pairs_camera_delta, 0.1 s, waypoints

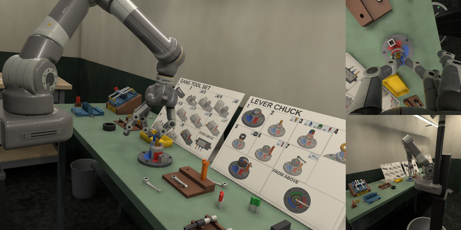R -65 61 926, -20 95 23, -98 -17 -13, 6, tips 0 -16 175, 30 95 176, 0 13 178, -30 95 176. Base. Camera 390, 12 -96 -24

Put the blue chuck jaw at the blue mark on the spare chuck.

position x=+7 y=-13 z=-8 rotation rx=-0.1 ry=-0.1 rz=+0.7 grip=+13 thumb thumb_x=+0 thumb_y=-6 thumb_z=+0 index index_x=+0 index_y=+19 index_z=-10 middle middle_x=+0 middle_y=+7 middle_z=+0 ring ring_x=+0 ring_y=+17 ring_z=-9 | base forward=+0 left=+0 turn_left=+0.0
